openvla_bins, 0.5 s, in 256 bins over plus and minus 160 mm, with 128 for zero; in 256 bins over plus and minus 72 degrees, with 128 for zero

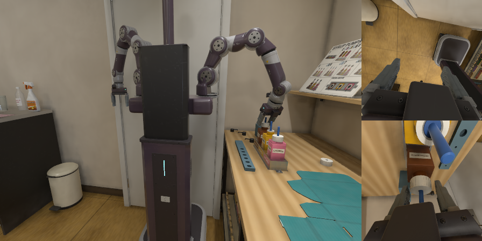R 480 12 957, -5 75 66, -99 3 -10, 58. L -439 -116 1219, 1 97 23, 98 4 -19, 94. Base. Camera 394, -1 -97 -23

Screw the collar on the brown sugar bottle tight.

129 130 127 120 128 127 158 129 128 128 128 128 128 255 128 128 128
